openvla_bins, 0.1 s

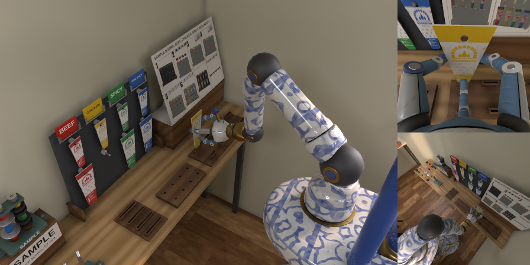R 2 -10 1482, -77 -4 63, 63 -6 77, 67, tips 0 -42 147, 36 22 147, -34 20 146. Base. Camera 1088, 0 -76 -65

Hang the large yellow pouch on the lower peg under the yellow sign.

128 125 125 128 128 128 92 128 128 128 127 127 128 128 127 128 128 128 128
